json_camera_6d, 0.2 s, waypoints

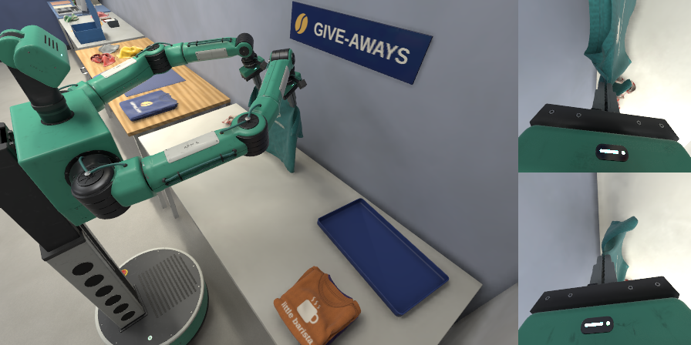R 142 -290 1098, 29 53 80, -65 72 -24, 2. L 0 -407 1228, 28 51 81, -80 59 -10, 2. Base. Camera 950, 0 -73 -69
{"right": {"position": [0.142, -0.290, 1.098], "rotation": [0.707, 0.447, -0.548, -0.646, 0.723, -0.245], "gripper": 0.002}, "left": {"position": [0.000, -0.407, 1.228], "rotation": [0.525, 0.625, -0.578, -0.804, 0.587, -0.096], "gripper": 0.002}, "base": [0.000, 0.000, 0.000]}

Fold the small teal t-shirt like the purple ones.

{"right": {"position": [0.118, -0.257, 1.102], "rotation": [0.762, 0.390, -0.517, -0.599, 0.728, -0.334], "gripper": 0.005}, "left": {"position": [-0.022, -0.376, 1.234], "rotation": [0.513, 0.630, -0.583, -0.814, 0.572, -0.098], "gripper": 0.000}, "base": [0.000, -0.001, 0.000]}
